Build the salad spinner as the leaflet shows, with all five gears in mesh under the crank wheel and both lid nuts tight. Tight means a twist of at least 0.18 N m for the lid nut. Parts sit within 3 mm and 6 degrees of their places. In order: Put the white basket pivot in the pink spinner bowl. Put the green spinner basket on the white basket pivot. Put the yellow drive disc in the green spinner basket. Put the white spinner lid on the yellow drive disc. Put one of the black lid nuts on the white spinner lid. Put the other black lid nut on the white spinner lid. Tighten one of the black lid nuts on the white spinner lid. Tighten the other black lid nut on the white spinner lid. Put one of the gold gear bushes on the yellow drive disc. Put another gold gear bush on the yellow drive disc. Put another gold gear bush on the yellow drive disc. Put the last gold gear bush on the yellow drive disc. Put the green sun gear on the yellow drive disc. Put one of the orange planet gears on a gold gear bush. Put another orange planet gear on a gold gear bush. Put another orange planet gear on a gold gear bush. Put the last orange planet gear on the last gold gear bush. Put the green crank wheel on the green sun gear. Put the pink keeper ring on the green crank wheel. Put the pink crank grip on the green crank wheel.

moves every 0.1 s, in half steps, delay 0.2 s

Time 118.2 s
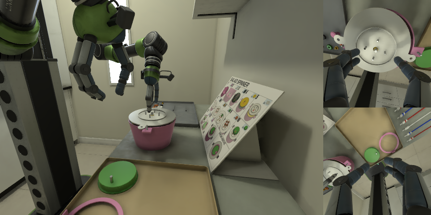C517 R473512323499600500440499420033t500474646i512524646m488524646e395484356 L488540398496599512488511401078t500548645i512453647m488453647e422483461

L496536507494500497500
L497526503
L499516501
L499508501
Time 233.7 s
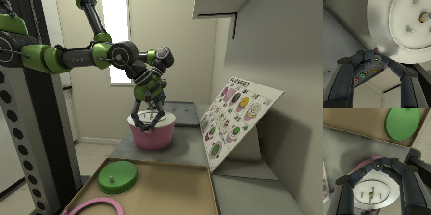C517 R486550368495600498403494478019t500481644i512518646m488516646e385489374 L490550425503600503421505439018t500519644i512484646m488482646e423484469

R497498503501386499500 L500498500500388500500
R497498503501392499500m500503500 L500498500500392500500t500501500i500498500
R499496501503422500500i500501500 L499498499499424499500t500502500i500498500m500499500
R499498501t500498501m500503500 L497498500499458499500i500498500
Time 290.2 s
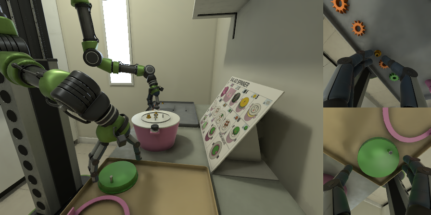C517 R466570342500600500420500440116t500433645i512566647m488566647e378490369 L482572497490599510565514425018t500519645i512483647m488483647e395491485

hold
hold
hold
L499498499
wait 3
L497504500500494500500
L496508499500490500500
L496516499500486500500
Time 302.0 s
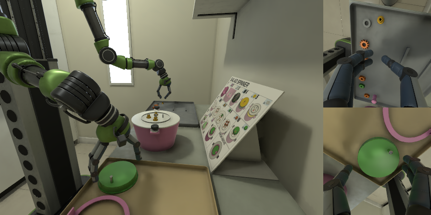C517 R466570342500600500420500440116t500433645i512566647m488566647e378490369 L500563532486599499599514496018t500518645i512483646m488483647e413488494

L502542572501482499500
L499540537
L498528514
L497514503
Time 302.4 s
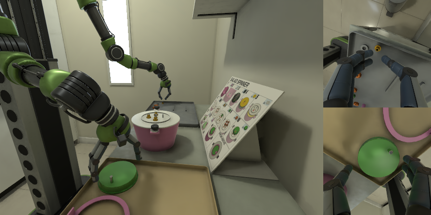C517 R466570342500600500420500440116t500433645i512566647m488566647e378490369 L501569548485599497598515510018t500518645i512483646m488483647e422484503

hold
hold
hold
L496510502
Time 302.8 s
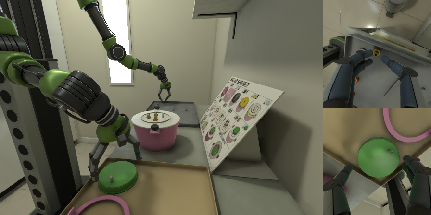C517 R466570342500600500420500440116t500433645i512566647m488566647e378490369 L501572549486599498598514510018t500518645i512483646m488483647e424483505

L493522502
L493526502
L496522502
L497512500
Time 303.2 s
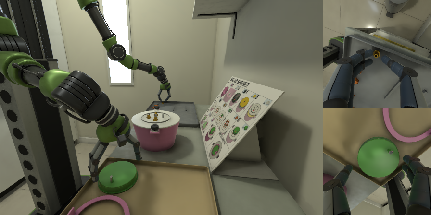C517 R466570342500600500420500440116t500433645i512566647m488566647e378490369 L500575549486599498598514510018t500518645i512483646m488483647e424483505

L497506500
hold
hold
hold
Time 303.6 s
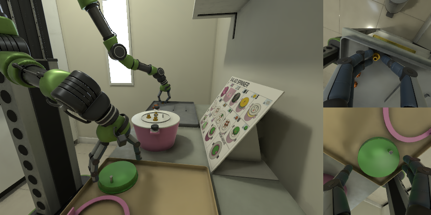C517 R466570342500600500420500440116t500433645i512566647m488566647e378490369 L500577550486599498598514510018t500518645i512483646m488483647e425482506

Lt500495500i500505500m500505500
L499500499500498500500
L499500499500500500500m500505500
Lt500496500i500505500m500505500
Lt500496500i500505500m500505500
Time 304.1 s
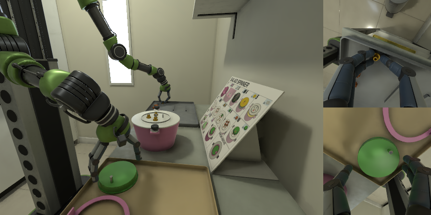C517 R466570342500600500420500440116t500433645i512566647m488566647e378490369 L500577550486599498598514511010t500514645i512487647m488487647e425482506

Lt500496500i500505500m500505500
Lt500501500i500505500m500503500
Lt500499499i500502499m500502499
Lt500497498i500502498m500503498
L499496499t500497499
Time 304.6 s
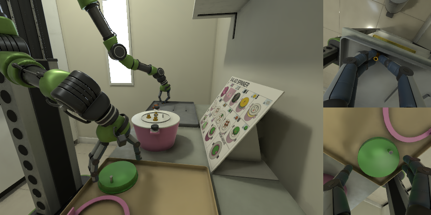C517 R466570342500600500420500440116t500433645i512566647m488566647e378490369 L500577550486599498598514510004t500512645i512491647m488491647e425482506

L497478500t500497499
L497456497
L496434480500504500500
L497424459500508500500
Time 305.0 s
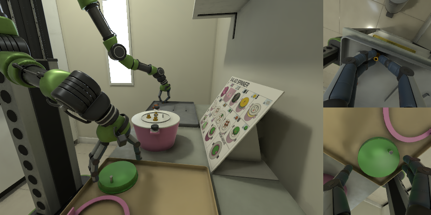C517 R466570342500600500420500440116t500433645i512566647m488566647e378490369 L500576550486599498598514510004t500511645i512490646m488490647e425482506

L496432424500516500500
L496448394500522500500
L495460371499526501500
L494466364499528501500
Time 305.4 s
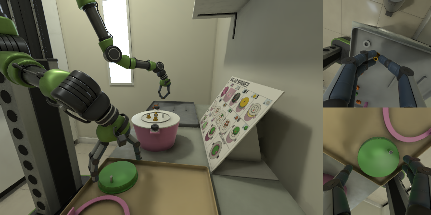C517 R466570342500600500420500440116t500433645i512566647m488566647e378490369 L500565542486599499599514505003t500511645i512491646m488491646e419486501

L494468362500528500500
L494468362500528500500
L495468363500528500500
L495468363497528500500
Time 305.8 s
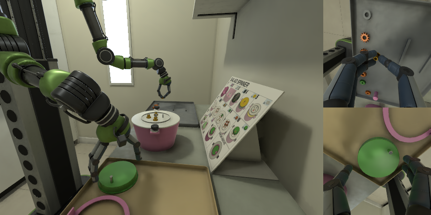C517 R466570342500600500420500440116t500433645i512566647m488566647e378490369 L500559520486599502598514489003t500511645i512491646m488491646e411489492

L495470363497530500500
L494470362497530500500
L495468363497530500500
L495468363497528500500
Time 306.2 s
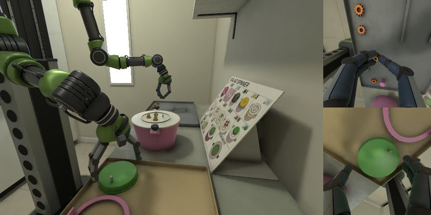C517 R466570342500600500420500440116t500433645i512566647m488566647e378490369 L499554497486599504595514473003t500511645i512491646m488491646e405490487

L494468364499528501500
L492468363500528500500
L495468363499528499500
L495468363497528500500
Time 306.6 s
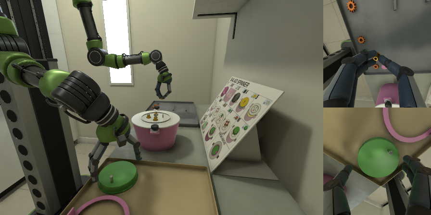C517 R466570342500600500420500440116t500433645i512566647m488566647e378490369 L498549474487599506589515457003t500511645i512491646m488491646e404490484

L495470363497530500500
L495472363497530500500
L494478362497530500500
L494482362499528501500
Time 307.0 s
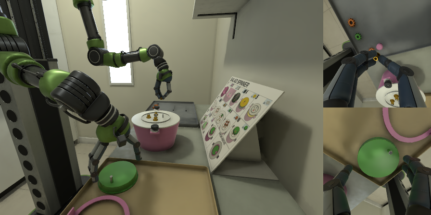C517 R466570342500600500420500440116t500433645i512566647m488566647e378490369 L498544451488599508581514443003t500511645i512491646m488491646e406490480

L494488362500528500500
L494492362499530499500
L495494360499530499500
L494496362497530500500
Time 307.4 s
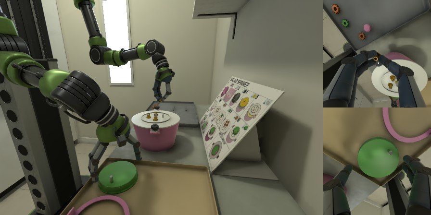C517 R466570342500600500420500440116t500433645i512566647m488566647e378490369 L498541428489599510570515430003t500511645i512491646m488491646e412488474

L495496366497528500500
L493498377497526500500
L494504408499520499500
L496512442499512499500
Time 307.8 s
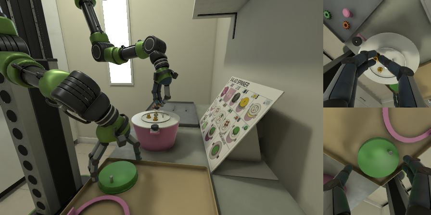C517 R466570342500600500420500440116t500433645i512566647m488566647e378490370 L497541405491599511557514419003t500511645i512491646m488491646e420485464

L497514470
hold
hold
hold
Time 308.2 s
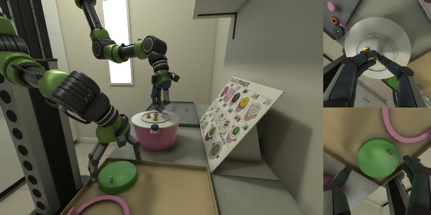C517 R466570341500600500420500440116t500433645i512566647m488566647e378490370 L497543395492599512552514416003t500511645i512491646m488491646e424481458

hold
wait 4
L499498504
hold
hold
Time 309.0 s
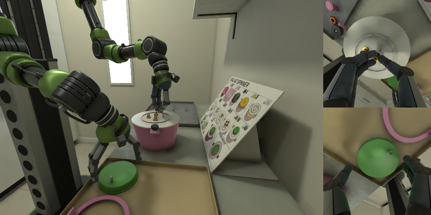C517 R466570341500600500420500440116t500433645i512566647m488566647e378490369 L497543395493599511552514415003t500511645i512491646m488491646e424481457

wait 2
L501500501
L506504503501502501500
L509504502
L511506502
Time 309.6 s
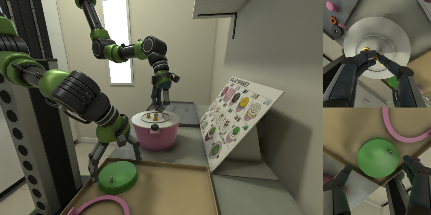C517 R466570341500600500420500440116t500433645i512566647m488566647e378490370 L497543395493599511552514416003t500511645i512491646m488491646e424481458

L511508502
L511508502
L507510501
L503510503
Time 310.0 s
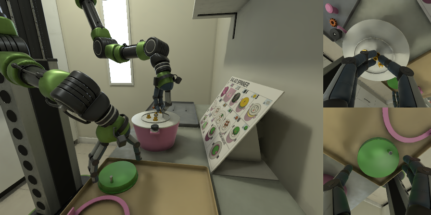C517 R466570341500600500420500440116t500433645i512566647m488566647e378490370 L499545395492599512551515415003t500511645i512491646m488491646e426480456

L499512501
L499512501
L499514501
L497514503
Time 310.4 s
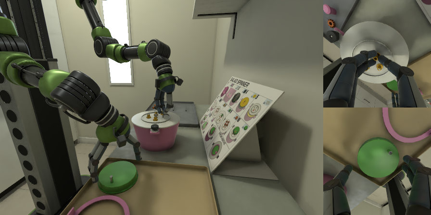C517 R466570341500600500420500440116t500433645i512566647m488566647e378490370 L500546395492599512551515415002t500511645i512491646m488491646e427480456

L497514503
L497512503
L499508501
hold
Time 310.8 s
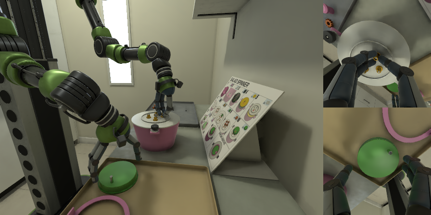C517 R466570341500600500420500440116t500433645i512566647m488566647e378490370 L500549395492599512551515415002t500511645i512491646m488491646e427479456

hold
hold
L499498501
hold
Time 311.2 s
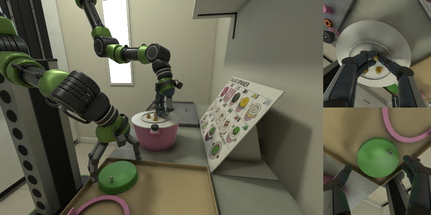C517 R466570342500600500420500440116t500433645i512566647m488566647e378490370 L500550395492599512551514415002t500511645i512491646m488491646e427479456

hold
hold
L497502503
L497502503500498500500t500499500i500500501m500501500
Lt500503500i500496500m500496500
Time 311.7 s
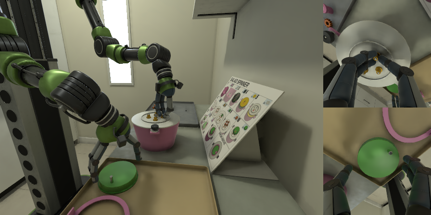C517 R466570341500600500420500440116t500433645i512566647m488566647e378490369 L500550395492599512551515415003t500511645i512491646m488491646e427479456

L497502503500500500500t500507501i500492501m500493501
Li500491501m500492501
L497498503t500507501m500495500
L497480503t500507501i500497500
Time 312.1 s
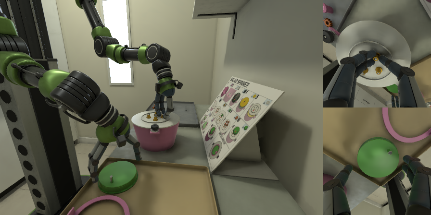C517 R466570342500600500420500440116t500433645i512566647m488566647e378490370 L500550395492599512551515415008t500513644i512487646m488487647e427479456

L496462507t500507501
L489456536499506499500t500503501
L479462573499510499500t500499500
L468476606496516499500
